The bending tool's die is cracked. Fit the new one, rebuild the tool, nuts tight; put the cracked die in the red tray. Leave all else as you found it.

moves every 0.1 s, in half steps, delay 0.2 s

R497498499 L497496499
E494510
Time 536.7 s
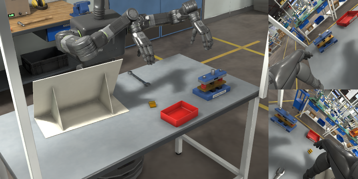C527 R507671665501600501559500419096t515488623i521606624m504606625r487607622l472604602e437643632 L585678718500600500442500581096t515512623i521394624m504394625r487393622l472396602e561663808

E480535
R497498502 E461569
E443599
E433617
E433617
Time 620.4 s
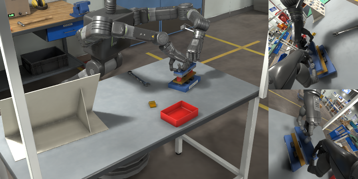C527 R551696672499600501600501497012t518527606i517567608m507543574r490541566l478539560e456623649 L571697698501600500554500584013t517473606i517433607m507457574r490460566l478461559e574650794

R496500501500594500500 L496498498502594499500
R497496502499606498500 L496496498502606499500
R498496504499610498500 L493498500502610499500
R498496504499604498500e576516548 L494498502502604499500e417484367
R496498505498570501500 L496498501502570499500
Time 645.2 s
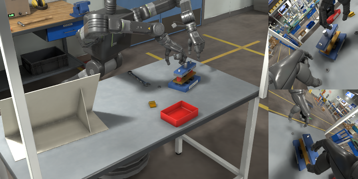C527 R549686683499600501600501507048t515516624i524577625m506581625r490540566l479540559e455620651 L579695723500600500459501591051t515499625i515409626m506457574r490460566l479461559e570637824

R517532502t500501500i500499500m500499500 Lt500501500i500499500m500500501r499500500l501500500
R504534499500504497500t500505500i500497500m500496500r500500499l500500499 Lt500503500i500495500m500500501r500500501l500500501
R497524500t500501500i500499500m500499500r499500500l500499500 Lr500500501
R498508501i500502500r500500501
Rr500500501
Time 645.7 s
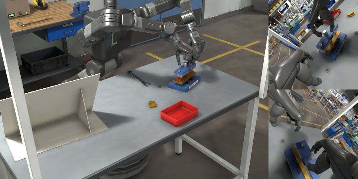C527 R560691685500600501600501490039t515519624i524573625m506574625r490540566l479540559e467619658 L579695722501600500459501591049t515497625i515410626m506457574r490460566l479461559e570636824

Rm500501500
hold
hold
R496498498
hold
R496498498
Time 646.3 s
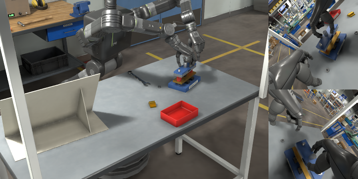C527 R561692685500600501599500490040t515519624i524575625m506574625r490540566l479539559e467620658 L579695723501600500459501591051t515498625i515408626m506457574r490460566l478461560e570636824

hold
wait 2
Rt500505500i500495500m500495500
hold
Ri500495500m500495500
Rt500503500i500495500m500495500
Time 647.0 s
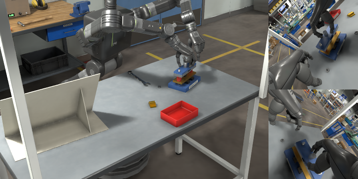C527 R560692685500600501599500490035t515522624i524572625m506572625r490540566l479539559e467620658 L579695723501600500459501591051t515498625i515408626m506457574r490460566l478461560e570636824

Rt500503500i500496500m500495500
Rt500503500i500495500m500495500
Rt500503500i500495500m500495500
Rt500504500i500495500m500495500
Rt500504500i500495500m500495500
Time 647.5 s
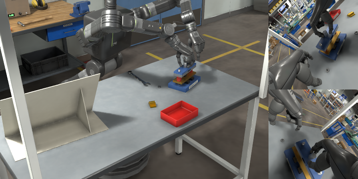C527 R560692685500600501599500490022t515526624i524564625m506564625r490540566l479539559e467620658 L579695723501600500459501591051t515498625i515408626m506457574r490460566l478461560e570636824

Rt500504500i499500500m500495500
Rt500504500i500501500m500499500
Rt500499500i500499499m500499499
Rt500507498i499494499m500495498r500500499
Rt501516495i498490497m500490496r500500497l501501498
Rt502522492i498487496m499488495
Rr500500497l501500497
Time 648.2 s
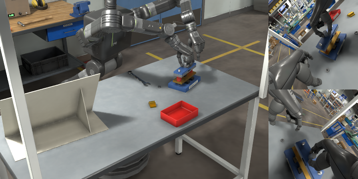C527 R560692685500600501599500490014t515531624i524561625m506559625r490540566l479539559e467620658 L579695723501600500459501591051t515498625i515408626m506457574r490460566l478461560e570636824

R496494501i498488496r500500497l500500498
R496490501r500500497l500500498
R496484501r500500497l500500498
R497478500
R498472501i498487495r500501497l500501498
